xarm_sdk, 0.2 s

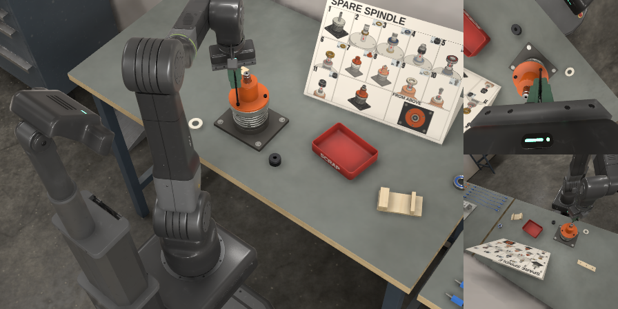R 422 131 201, -1 -1 -100, -74 68 0, 4. Base. Camera -405 -671 1349, 43 45 -78, 64 -77 -9
arm.set_servo_cartesian([421.9, 131.5, 201.1, 179.8, -0.6, -132.5])
arm.set_gripper_position(34)
base.move(0.0, 0.0, 0.0)

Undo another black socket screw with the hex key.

arm.set_servo_cartesian([423.3, 129.9, 200.8, 179.9, -0.7, -162.0])
arm.set_gripper_position(1)
